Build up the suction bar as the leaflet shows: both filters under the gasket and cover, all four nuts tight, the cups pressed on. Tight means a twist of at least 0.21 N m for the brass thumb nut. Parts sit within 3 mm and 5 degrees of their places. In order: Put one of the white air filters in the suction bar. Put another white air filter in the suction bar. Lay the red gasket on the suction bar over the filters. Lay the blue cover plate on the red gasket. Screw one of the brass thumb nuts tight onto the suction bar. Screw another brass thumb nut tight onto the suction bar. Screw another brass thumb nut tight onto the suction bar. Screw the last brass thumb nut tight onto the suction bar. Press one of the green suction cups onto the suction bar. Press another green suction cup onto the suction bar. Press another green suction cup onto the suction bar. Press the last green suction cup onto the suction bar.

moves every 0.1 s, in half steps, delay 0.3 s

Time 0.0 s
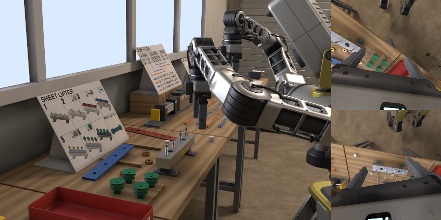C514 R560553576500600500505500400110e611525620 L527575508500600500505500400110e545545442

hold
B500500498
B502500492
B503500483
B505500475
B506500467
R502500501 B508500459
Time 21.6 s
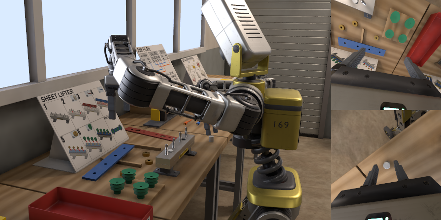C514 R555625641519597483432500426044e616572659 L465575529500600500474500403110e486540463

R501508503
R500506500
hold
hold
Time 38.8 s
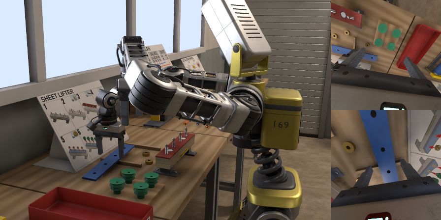C514 R451625567504600508407501536078e507556603 L477575513500600500474500403110e494540446

R497508501
R498516499
R500518500
R500516500
R500512500
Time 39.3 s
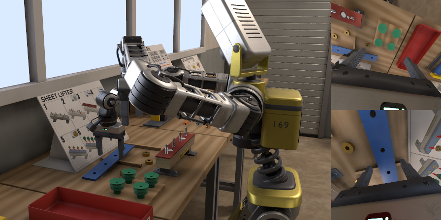C514 R451626567503600508407500536078e507557603 L477575513500600500474500403110e494540446

R500510500
R500506500
R500504500
R500502500500500500463
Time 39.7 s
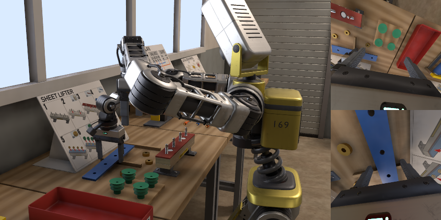C514 R451629567503600508407500536078e507559603 L477575513500600500474500403110e494540446

hold
hold
hold
hold
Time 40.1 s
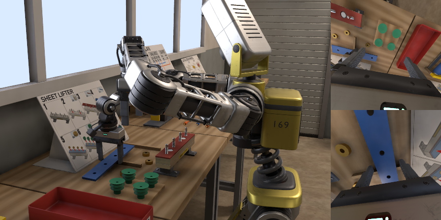C514 R451630567503600508407500536073e507560602 L477575513500600500474500403110e494540446

hold
R509484500
R521466499499500502500e507464526
R542446505e514444547
R566434511497500501500
R587432514496500500500
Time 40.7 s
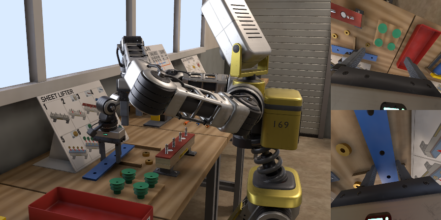C514 R452630567504600508407500536054e507559603 L477575513500600500474500403110e494540446

R599436516496500500500
R606440517496500500500
R607444518496500500500
R608450516496498500500e553456560
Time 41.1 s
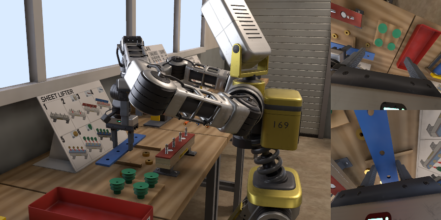C514 R463619569502600507407499536054e512546617 L477575513500600500474500403110e494541446

R607454513496498500500e554462554
R603466513e550472547
R596478514498500499500e545480540
R573492510498500499500e532490530
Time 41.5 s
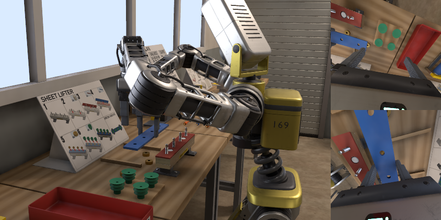C514 R489605573500600503407499536054e524535632 L477575513500600500474500403110e494541446

R550504507e520498519
R527512504e507502508
R513512502
R505508498
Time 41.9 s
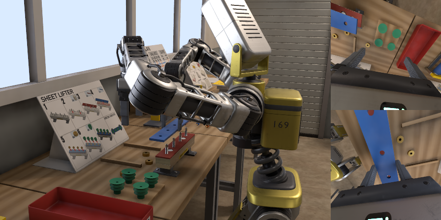C514 R509600575499600501406499535054e533531641 L477575513500600500474500403110e494540446

hold
R500498500
hold
hold
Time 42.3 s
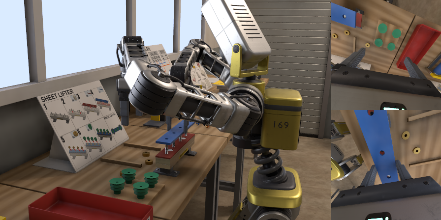C514 R513603576500600501406500535054e534531642 L477575513500600500474500403110e494541446

R500502500
R501506498
R501510498
R501510498
R501510498
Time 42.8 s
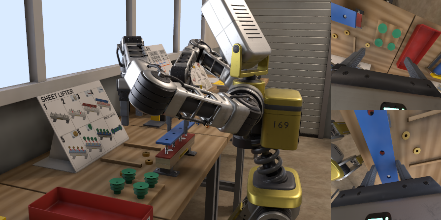C514 R513604576500600501406500535054e534531642 L477575513500600500474500403110e494541446

R501508498
R500508500
R500510500
R500510500
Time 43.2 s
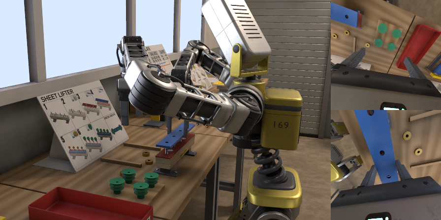C514 R513606575500600501406500535054e533533642 L477575513500600500474500403110e494541446

R500510500
R500510500
R500510500
R500508500
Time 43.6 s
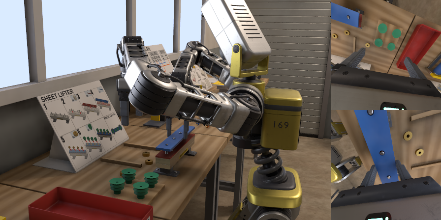C514 R513609575500600501406500535054e532534642 L477575513500600500474500403110e494541446

R501508498
R501508498
R500508500
R500508500
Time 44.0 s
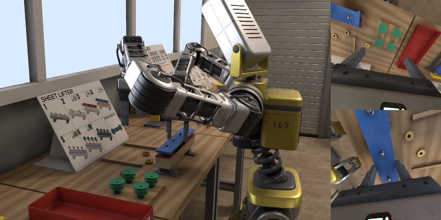C514 R513611575500600501406500535054e531535642 L477575513500600500474500403110e494541446

R502508501
R502506501
R500506500
R500504500
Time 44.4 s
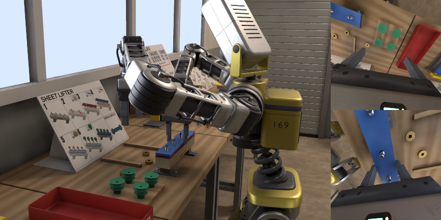C514 R513614575500600501406500535054e530536641 L477575513500600500474500403110e494541446

hold
hold
R500498500500500500500
hold
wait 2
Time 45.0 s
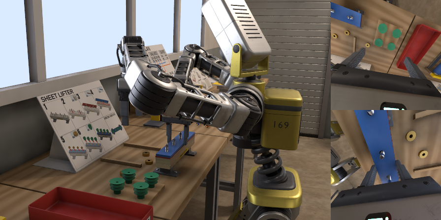C514 R513614575500600500406500535054e530537641 L477575513500600500474500403110e494541446

R500500500500500500514
hold
hold
hold
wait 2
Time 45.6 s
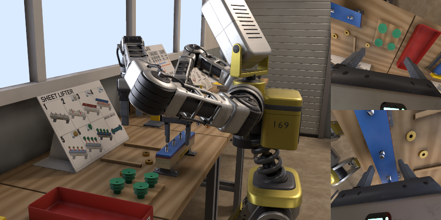C514 R513614575500600500406500535068e530537641 L477575513500600500474500403110e494541446

R500486500500482500500 L493500479
R496470500500462500500 L487502455
R477462497500438500500 L483502445
R456464494500416500500 L484500447
R442482491500402500500e482512487 L489500468
R437502491500396500484e475520483
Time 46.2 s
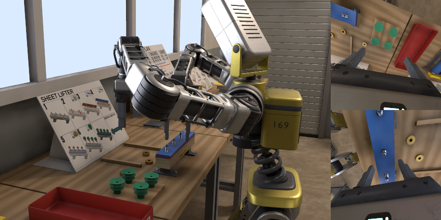C514 R513611575500600500402500522068e531536642 L475575508500600500474500403110e496542443

R441518493500394500500e472530484
R445530495500394500500e474536485
R449544495500394500500e476542486
R453556495499398502500e476544486
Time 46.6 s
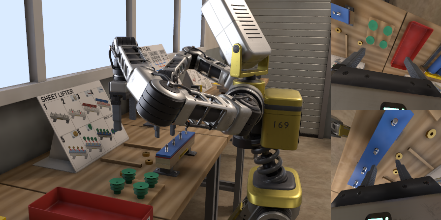C514 R500607573500600500417500444052e527539640 L473575501500600500474500403110e499544438

R465560494499412502500
R477558493500432500500
R488548496500462500500
R496532498
